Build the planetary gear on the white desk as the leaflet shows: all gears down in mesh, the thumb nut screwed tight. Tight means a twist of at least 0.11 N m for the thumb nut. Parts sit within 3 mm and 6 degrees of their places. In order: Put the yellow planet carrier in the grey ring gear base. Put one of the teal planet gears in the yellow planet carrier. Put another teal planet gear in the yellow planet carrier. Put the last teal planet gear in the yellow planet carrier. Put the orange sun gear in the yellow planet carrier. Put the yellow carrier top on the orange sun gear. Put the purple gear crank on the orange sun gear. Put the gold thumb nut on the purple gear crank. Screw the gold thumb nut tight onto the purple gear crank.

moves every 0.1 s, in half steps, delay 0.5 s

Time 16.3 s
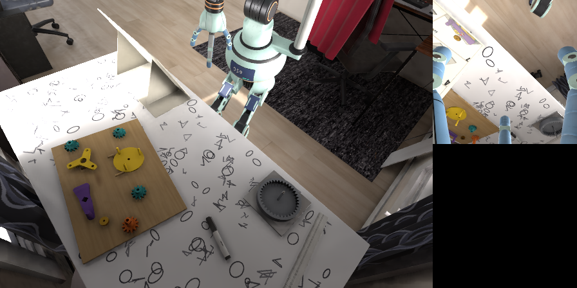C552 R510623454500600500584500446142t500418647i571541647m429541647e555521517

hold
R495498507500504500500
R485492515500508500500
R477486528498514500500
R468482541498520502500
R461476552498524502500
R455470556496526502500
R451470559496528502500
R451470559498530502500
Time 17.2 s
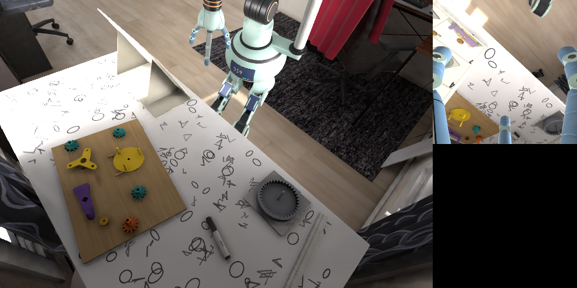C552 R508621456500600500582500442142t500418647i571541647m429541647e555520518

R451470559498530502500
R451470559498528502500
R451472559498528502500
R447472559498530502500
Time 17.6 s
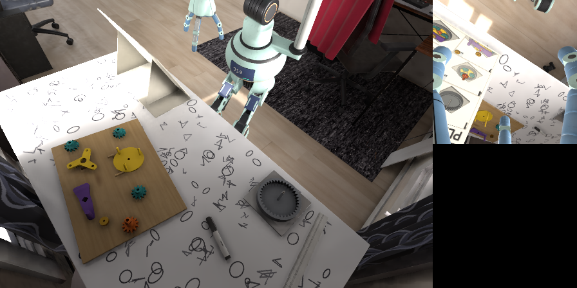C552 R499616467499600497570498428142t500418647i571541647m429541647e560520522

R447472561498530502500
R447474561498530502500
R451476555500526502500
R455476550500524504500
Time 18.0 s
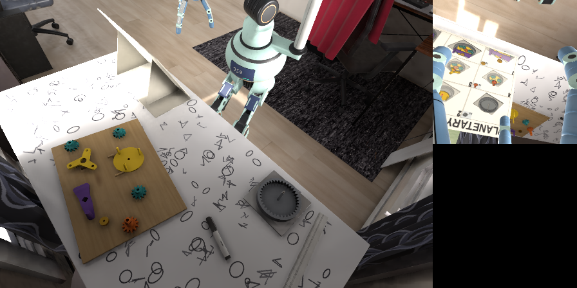C552 R488609480497600494552497415142t500418647i571541647m429541647e563519522

R464480542500522502500
R475484532498516502500
R484490520500508502500
hold
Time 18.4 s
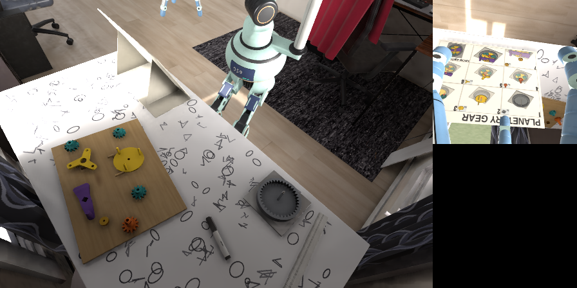C552 R476603493495600493532495405142t500418647i571541647m429541647e562520519

R498500500500502500500
hold
hold
R505500491502496500500
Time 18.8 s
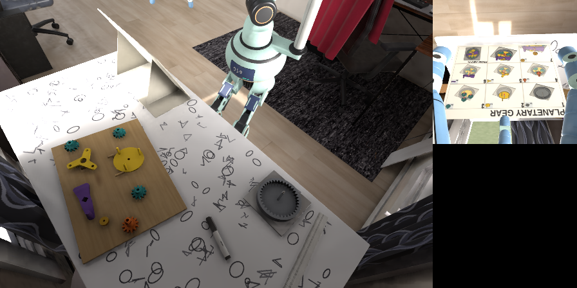C552 R469599502492599493519494402142t500418647i571541647m429541647e559520517

R514500481502492500500
R523500466502486498500
R532500453504482496500
R537500442506478495500
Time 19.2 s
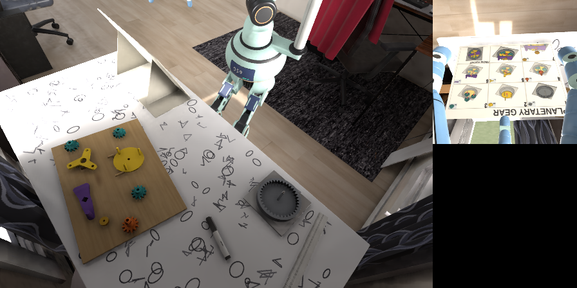C552 R468599502492599493517494402142t500418647i571541647m429541647e558520517

R542500434506474495500
R546500429506472495500
R547500427504472496500
R548500429504474496500
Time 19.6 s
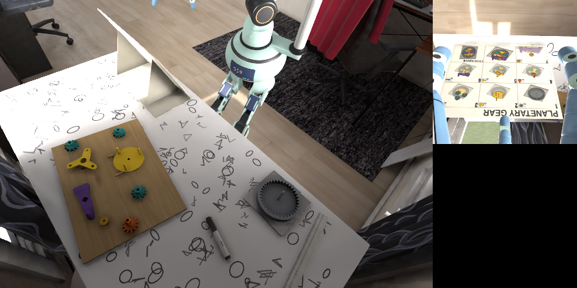C552 R472599497494600494525496403142t500418647i571541647m429541647e560520518

R550502431504474496500
R552502433502474496500
R554500437500474498500
R556498436498476498500
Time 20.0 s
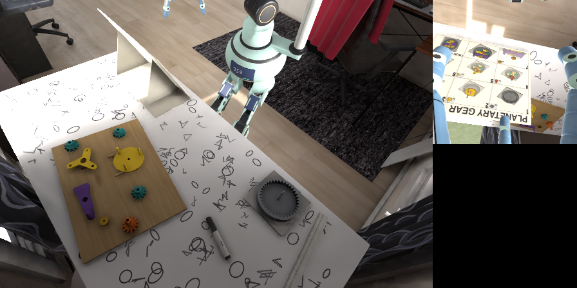C552 R482599482497600498543500410142t500418647i571541647m429541647e561520520

R558498434498476498500
R556498434498476498500
R556498434498476498500
R556500438498476498500
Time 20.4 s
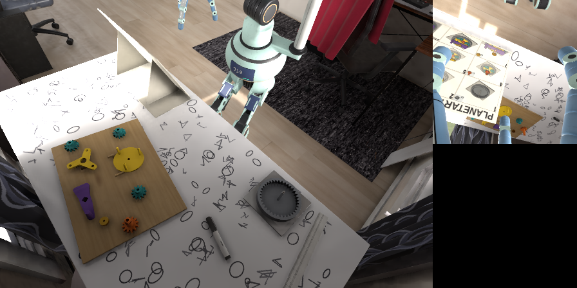C552 R493599468499600501560501420142t500418647i571541647m429541647e560520521

R551504447498478498500
R542504458498482498500
R531500467500488498500
R518498480500492498500
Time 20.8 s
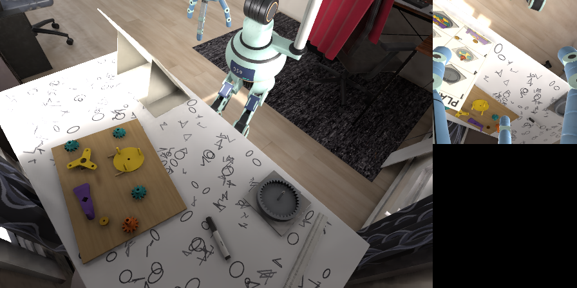C552 R506599454499600501574501432142t500418647i571541647m429541647e558520521

R507500493
R502500500498500500500
hold
hold
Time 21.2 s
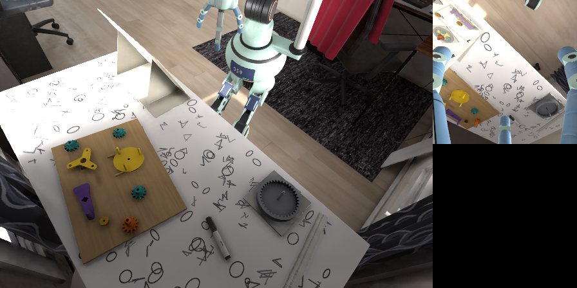C552 R516599443499600500583501444142t500418647i571541647m429541647e556520519

R500504500
R498516500e500516498
R498534500e498534498
R500548500e498544498
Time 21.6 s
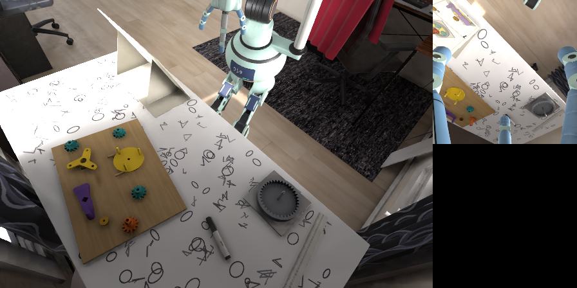C552 R518599441500600500584500446142t500418647i571541647m429541647e555520518

R500552500e498544496
R500548498e498544496
R500542498e498544498
R500540500e498544500
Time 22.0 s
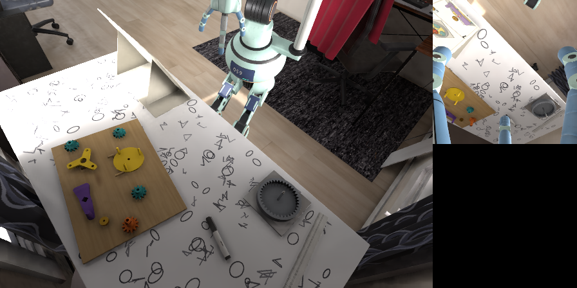C552 R518602441500600500584500446142t500418647i571541647m429541647e555521518

R500538502e498544500
R500538502e498544502
R500536502e498544502
R500528502e498542504
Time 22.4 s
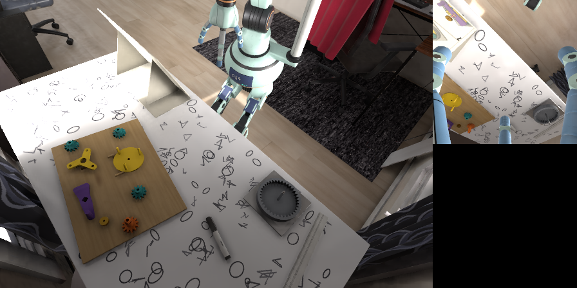C552 R518613441500600500584500446142t500418647i571541647m429541647e555531518

R502514502e500528504
hold
R500500500
hold
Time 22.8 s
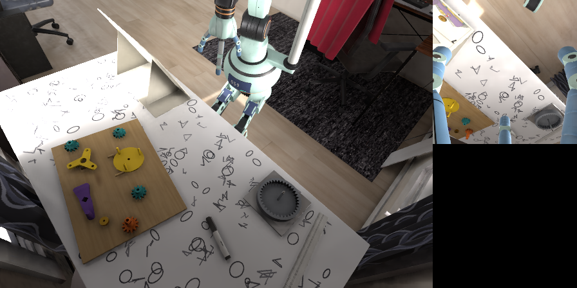C552 R518621441500600500584500446142t500418647i571541647m429541647e554540518

hold
hold
B503501500
B510504500
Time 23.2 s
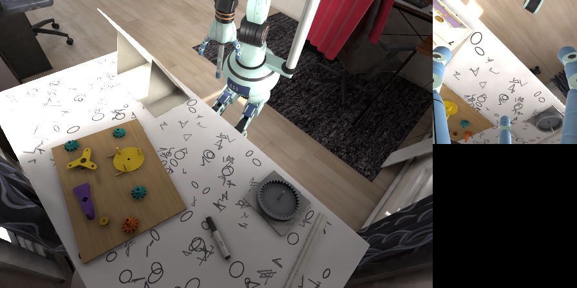C552 R518624441500600500584500446142t500418647i571541647m429541647e554547519

B520508500
B530513500
B538516500
B545519500
B551522500
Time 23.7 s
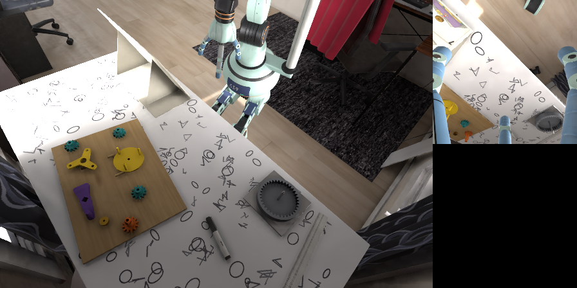C552 R518624441500600500584500446142t500418647i571541647m429541647e554546519

B555524500
B560525500
B562526500
B563526500
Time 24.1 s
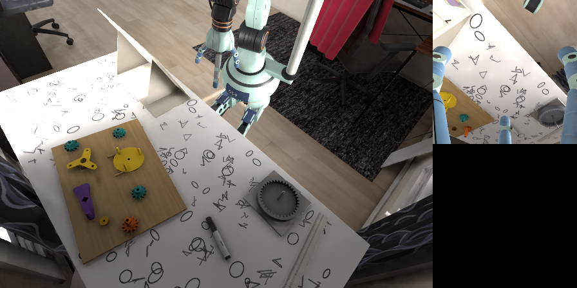C552 R515624426500600500584500446142t500418647i571541647m429541647e552546506

B561526500
B559525500
B556523500
B551521500
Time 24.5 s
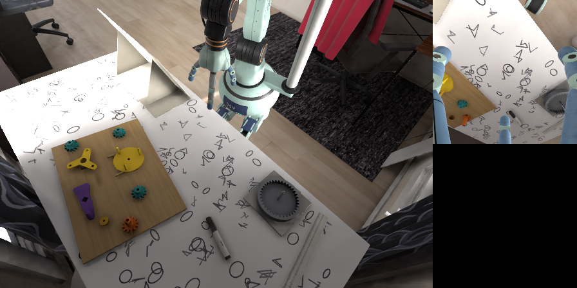C552 R511624399500600500584500446142t500418647i571541647m429541647e548546481

B544519500
B536516500
B528512500
B520508500
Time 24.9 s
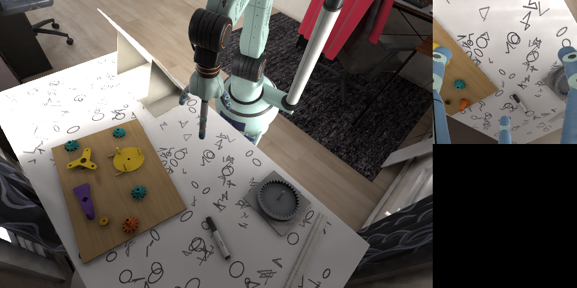C552 R506624371500600500584500446142t500418647i571541647m429541647e543546452

B511504500
hold
hold
hold
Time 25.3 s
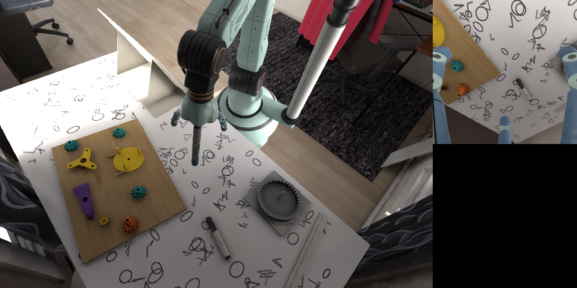C552 R502624351500600500584500446142t500418647i571541647m429541647e539546431

hold
hold
R488506505
R475514508t500501500i499500500m501500500
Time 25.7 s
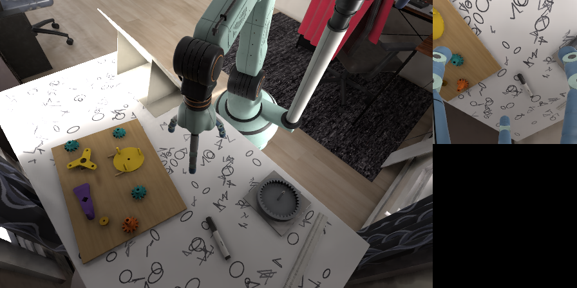C552 R501624347500600500584500446142t500418647i571541647m429541647e538546425

R459524512500498500500t500504501i494497502m506497502
R445530517t500503500i497499500m503499500
R434534522500498500500t500506502i493496503m507496503
R430536525t500502499i500500499m500500499
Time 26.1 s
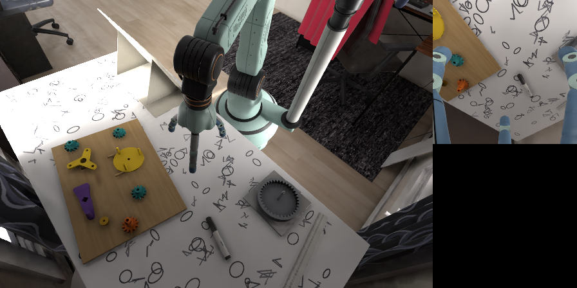C552 R501624347500600500584500446142t500418647i571541647m429541647e538546425

R428540523500498502500t500504501i495496502m505496502
R428540523500496502500t500501499i501500498m499500498
R428540525t500505501i494496501m506496501
R428542527500498502500t500501499i501501498m499501498
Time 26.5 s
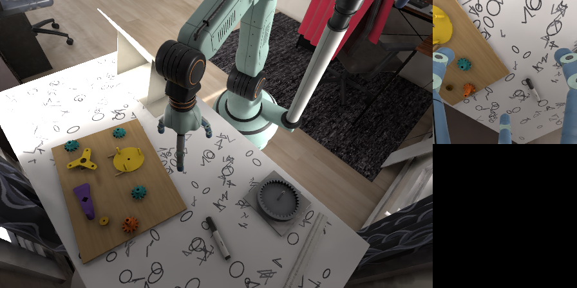C552 R491629350500600500585500447139t500422647i567539648m433539648e537547422

R426540525500498502500t500503501i497498501m503498501
R426538523500496502500t500509501i490494502m510494502
R426538521t500501500i499499500m501499500
R428538521500498502500t500506500i492496501m508496501
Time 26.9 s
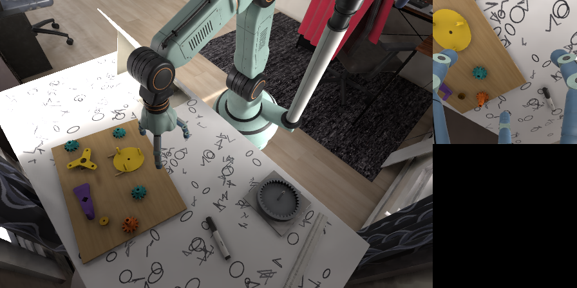C552 R475638355501600500586499449132t500425648i564537648m436537648e534548416

R432538520t500498499i504503498m496503498
R442536520502498502500t500505500i496498500m504498500
R455528516t500498499i504502498m496502498
R467520511500498502500t500496499i504502498m496502498
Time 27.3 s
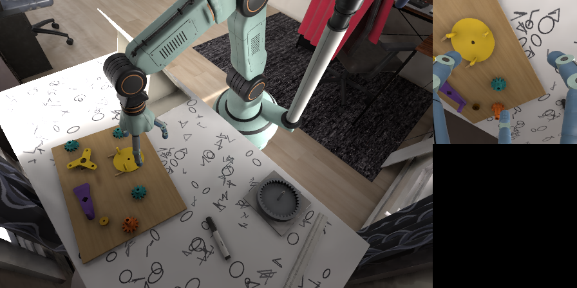C552 R459647361501600499587499451117t500432648i557533649m443533649e525551409

R482510506
hold
hold
hold
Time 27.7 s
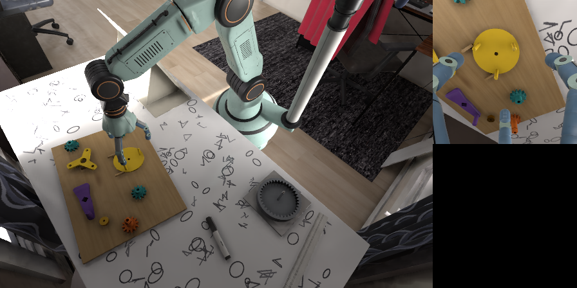C552 R445655365501600500588500452115t500434648i556533649m444533649e515556405

hold
R502506500t500501500i499499500m501499500
R502514500t500503500i499500500m501500500
R502524500t500507501i493496502m508496502
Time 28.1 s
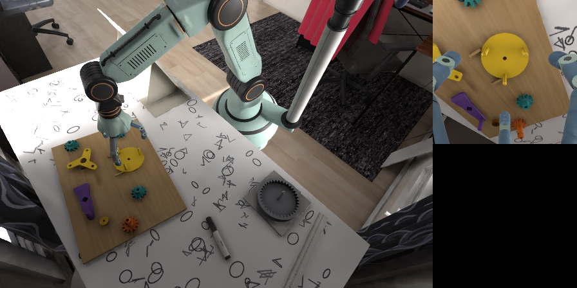C552 R442657366500600500588500452125t500429647i561535647m439535647e511558403

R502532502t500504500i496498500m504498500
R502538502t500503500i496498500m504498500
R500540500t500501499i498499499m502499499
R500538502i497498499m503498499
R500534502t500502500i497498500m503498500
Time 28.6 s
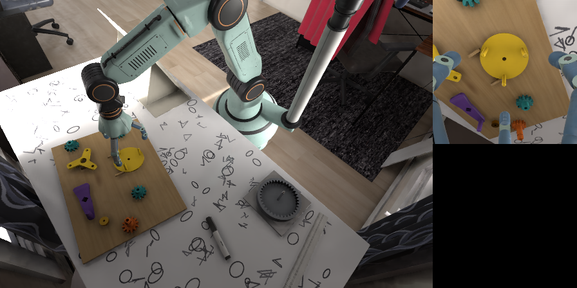C552 R442658366500600500588500452123t500430647i560535647m440535647e511558403

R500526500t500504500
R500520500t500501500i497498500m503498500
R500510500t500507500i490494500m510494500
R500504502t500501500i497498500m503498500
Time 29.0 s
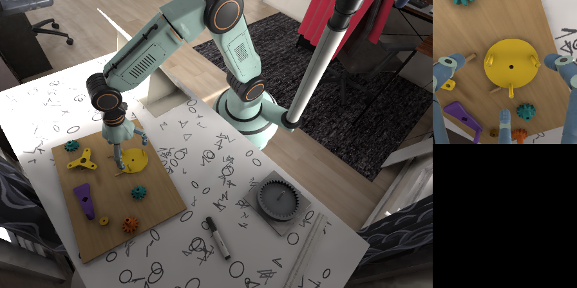C552 R442666366500600500588500452112t500435647i555532647m445532647e509559402

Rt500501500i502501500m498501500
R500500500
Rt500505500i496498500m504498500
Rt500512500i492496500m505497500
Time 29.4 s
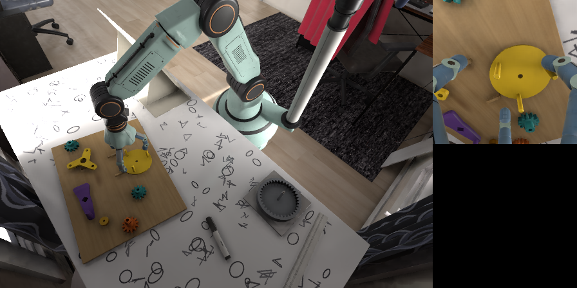C552 R442672366500600500588500452105t500438647i552530647m448530647e507561400

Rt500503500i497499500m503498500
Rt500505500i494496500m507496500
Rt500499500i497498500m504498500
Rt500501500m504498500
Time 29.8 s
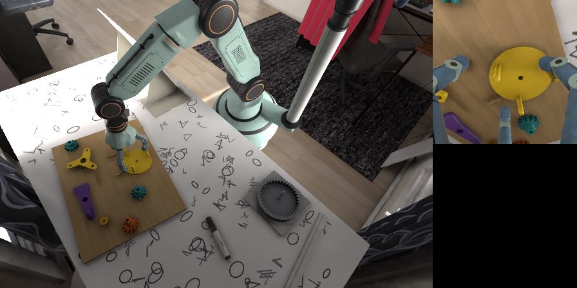C552 R442672367500600500588500452101t500440647i550529647m450529647e506561400

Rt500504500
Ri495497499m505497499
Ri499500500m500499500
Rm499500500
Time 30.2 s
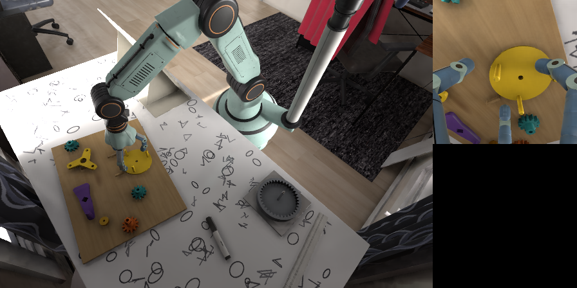C552 R442672367500600500588500452089t500447647i545526647m455526647e506561400

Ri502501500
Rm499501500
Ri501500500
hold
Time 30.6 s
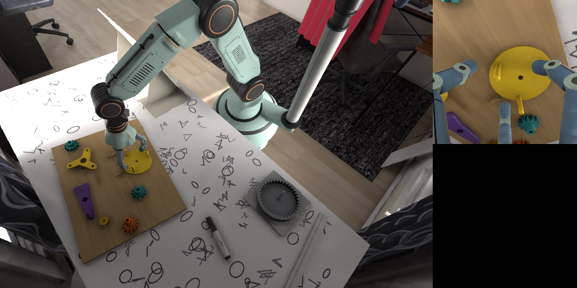C552 R442672367500600500588500452078t500451647i540523646m460523646e506561400

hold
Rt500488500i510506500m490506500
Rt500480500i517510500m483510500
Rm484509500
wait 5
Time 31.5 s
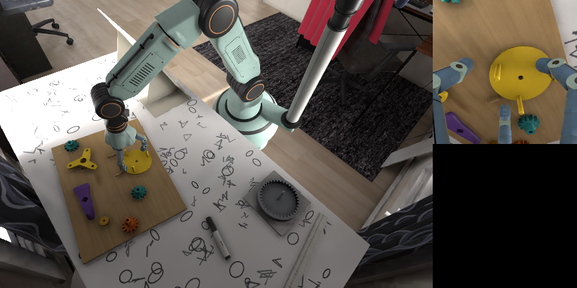C552 R442672367500600500588500452099t500442647i549529647m451528647e506561400

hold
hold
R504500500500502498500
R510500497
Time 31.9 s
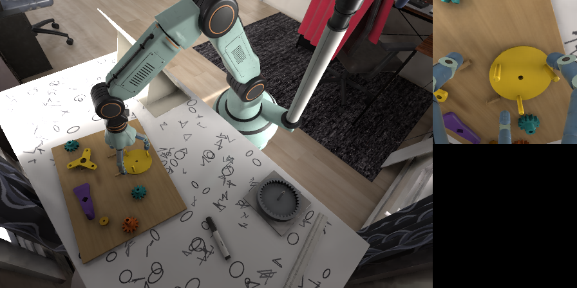C552 R442672367500600500588500452119t500432647i558534647m441534647e506561400

R516502495
R519502492
R519500492500502500500
R520500494
R516500495
R512500495
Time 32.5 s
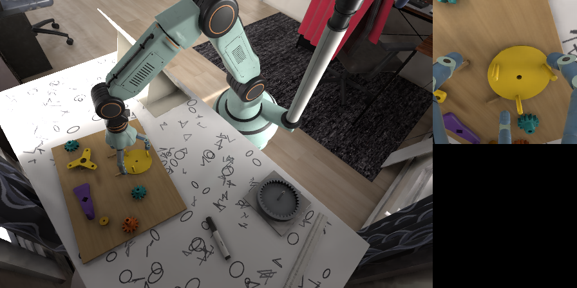C552 R443672366501600500587499451119t500432647i558534647m441534647e507561400

hold
hold
hold
Rt500513500i490494500m510494500
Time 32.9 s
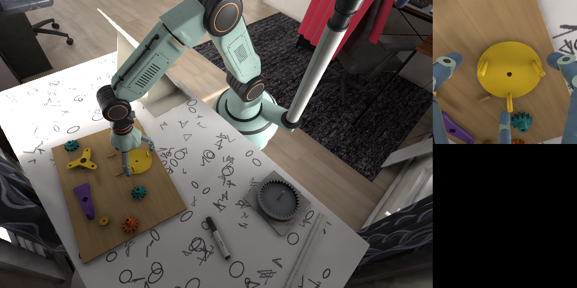C552 R448673365501600500587500451119t500432647i558534647m441534647e509560400

hold
Ri490494500m510494500
Rt500504500i490494500m510494500
Rt500502500i496498500m504498500
Rt500504500i496498500m504498500
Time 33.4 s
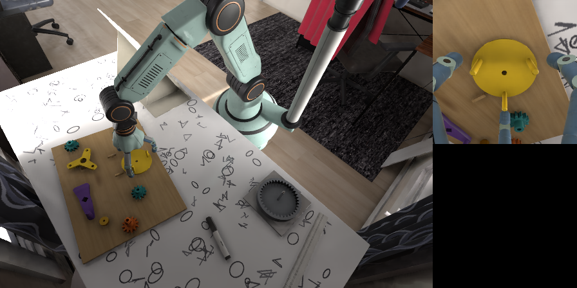C552 R449673364501600500587500451119t500432647i558534647m441534647e510560400

Rt500496500i498499500
Rt500499500i493496500m507496500
Rt500502500i490494499m510494499
hold
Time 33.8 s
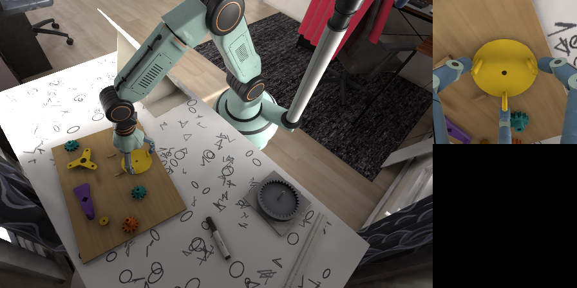C552 R449673364501600500587499451093t500445647i547527647m453527647e510560401

Rt500509500i491494499m509494499
Rt500509499i493496499m507495499
Rt500505500i506503501m495503501
hold
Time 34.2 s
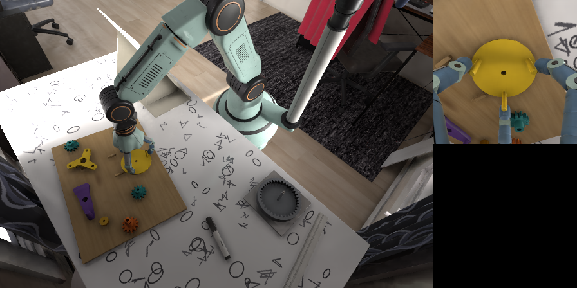C552 R449673364501600500587500451090t500443647i544525647m456525647e510560401

hold
Ri503502500
hold
R500496500
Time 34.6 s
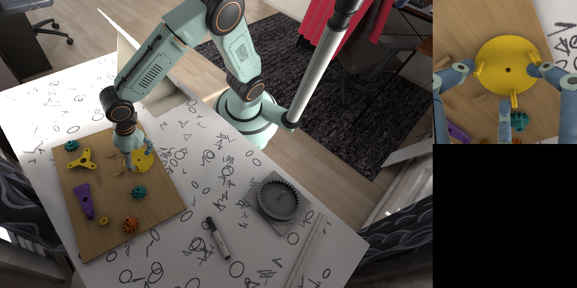C552 R449673364501600500587499451070t500450647i534520646m466519646e510560401

R500492500
R502484500
R502478500
R500474500
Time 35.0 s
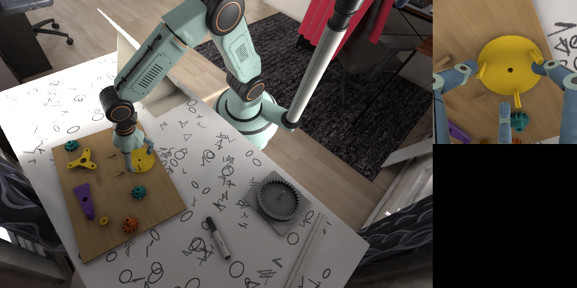C552 R449673364501600500587499451079t500452647i541524647m459523647e510560400

R500472500t500503500i498499500m502499500
R503474494500494500500t500505500i496497500m504498500
R509480487500488500500t500507500i494496500m506496500
R512490479500482500500t500512500i490494500m511494500
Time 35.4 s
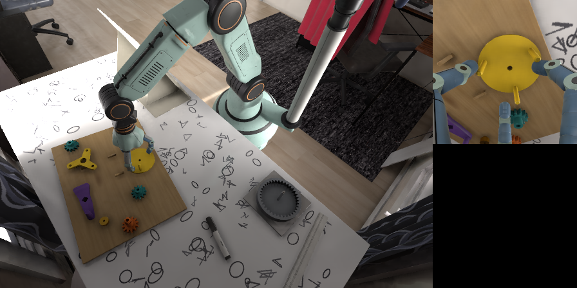C552 R449670364501600500587500451079t500452647i541524647m459523647e511559401

R516496474500478500500t500503499i497498499m503498499
R516498474500478500500t500502500i499499500m502499500
R514498477500480500500t500508500i491495500m507496500
R510498481500484500500t500512500m510494500
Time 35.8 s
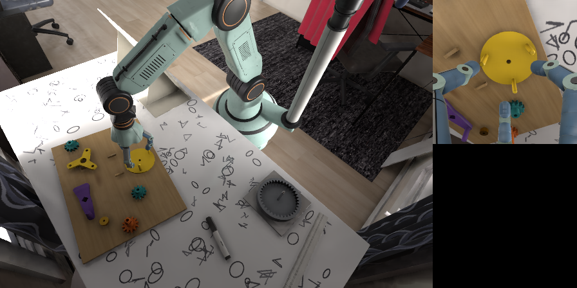C552 R450664363500600500588500453074t500455647i539523647m461522647e513557403

R507500485498488500500t500513500i489494500m511494500
R505500491t500503499i497499499m504498499
R504500496500498500500t500502500i499499500m502499500
Rt500502499i498499499m503499499
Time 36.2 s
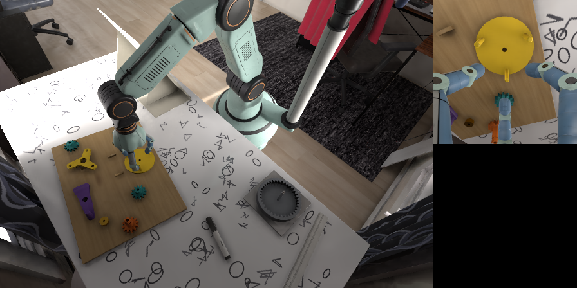C552 R453663358500600500595500468061t500462647i534519646m467519647e514557402

Rt500506499i493496498m507496498
Rt500502500i499499500m502499500
R500502500t500501500i499499500m502499500
R500506500t500504499i495498499m505497499
